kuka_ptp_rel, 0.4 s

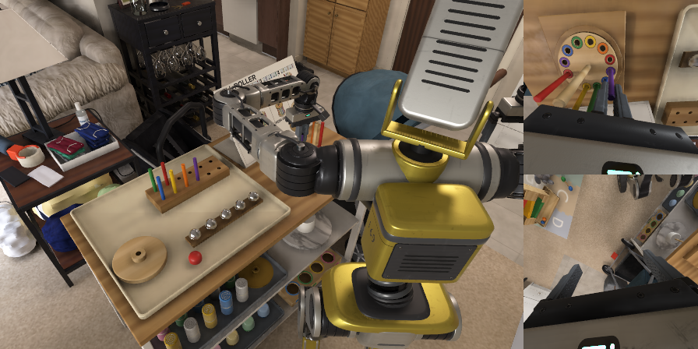R joints 51 85 -25 126 -77 112 -139, 298 -358 294, 0 0 -100, 0 100 0, 110. L joints 87 38 -93 89 -92 86 -100, 490 174 149, 0 0 -100, -47 88 0, 11. Torso joints 391. Base. Camera -483 281 858, 74 2 -67, 3 -100 0

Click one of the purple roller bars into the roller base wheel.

R: PTP_REL {A1 0.01, A2 -0.06, A3 -0.01, A4 -0.02, A5 -0.03, A6 0.04, A7 0.01}
L: PTP_REL {A1 -0.53, A2 -0.07, A3 -0.21, A4 -0.17, A5 -0.40, A6 -0.53, A7 -0.05}
L: GRIP(0.0)
